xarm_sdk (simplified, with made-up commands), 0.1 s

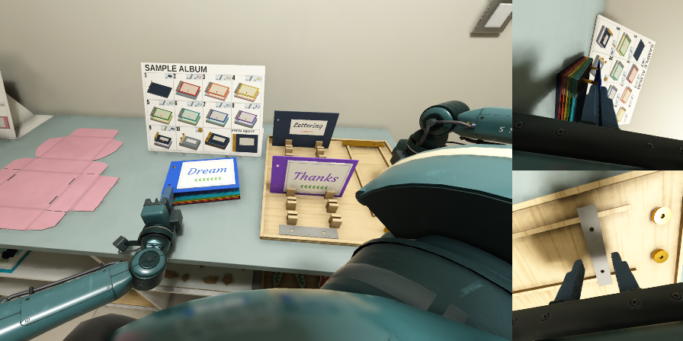R 175 -574 64, 0 0 -100, -76 65 0, 41. L 525 -67 56, 88 -46 -10, 7 -6 100, 1. Base. Head -36 44. Camera 96 -48 487, 58 -42 -70, -59 -81 0
right.set_servo_cartesian([174.6, -573.9, 64.4, 179.8, -0.1, -130.7])
right.set_gripper_position(317)
left.set_servo_cartesian([525.0, -67.4, 56.1, 95.5, -1.3, 62.1])
left.set_gripper_position(9)
base.move(0.0, 0.0, 0.0)
head.move(-35.9, 44.0)

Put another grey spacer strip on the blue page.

right.set_servo_cartesian([174.6, -573.9, 38.4, 179.9, -0.1, -130.7])
left.set_servo_cartesian([524.7, -68.3, 56.1, 95.5, -1.3, 62.1])
left.set_gripper_position(3)
base.move(-0.3, -0.1, 0.0)
